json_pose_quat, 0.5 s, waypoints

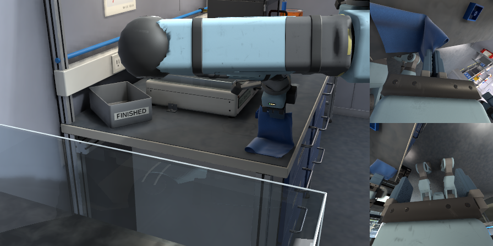R 510 -19 250, 0 0 -100, 0 -100 0, 94. L 450 257 96, 35 -35 -87, 62 -61 49, 4. Camera -410 851 499, 86 -33 -39, -36 -93 0
{"right": {"position": [0.510, -0.019, 0.250], "rotation": [0.000, 1.000, 0.000, 0.000], "gripper": 0.094}, "left": {"position": [0.450, 0.257, 0.096], "rotation": [0.234, 0.892, 0.374, 0.097], "gripper": 0.004}}

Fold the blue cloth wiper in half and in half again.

{"right": {"position": [0.511, -0.020, 0.249]}, "left": {"position": [0.416, 0.292, 0.070], "rotation": [0.233, 0.892, 0.375, 0.099], "gripper": 0.000}}
